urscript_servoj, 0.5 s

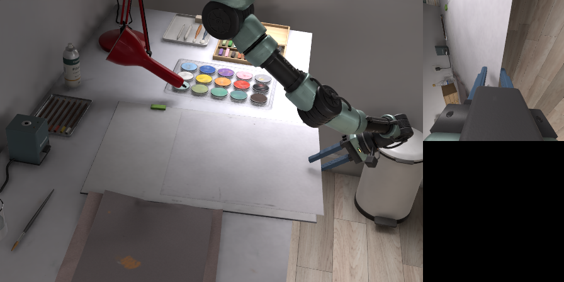R joints 61 -53 91 51 89 -112 -54, -207 122 13, 60 -51 -62, -47 40 -79, 30. Torso joints 594. Camera 860 1009 1044, -50 -64 -59, -82 57 8
servoj([1.0714, -0.9290, 1.5969, 0.8896, 1.5490, -1.9568, -0.9420])
rq_move(161)
set_torso([0.594])

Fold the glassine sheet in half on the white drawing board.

servoj([1.0473, -0.9480, 1.6081, 0.8584, 1.5576, -1.9673, -0.9540])
rq_move(196)
